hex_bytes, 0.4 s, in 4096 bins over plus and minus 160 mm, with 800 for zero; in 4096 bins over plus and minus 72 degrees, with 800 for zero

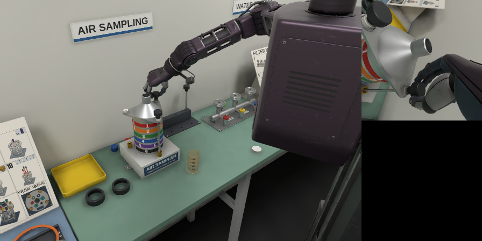R -85 457 887, -14 91 39, -96 -2 -29, 21, tips 12 21 104, 20 55 105, 5 55 105, -9 35 47, -18 35 43. Base. Camera 1487, 1 54 84, 100 -1 0

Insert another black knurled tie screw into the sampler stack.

8008008008008008009167F877B81380389D80F8018948118027F78288027ED81B800800800
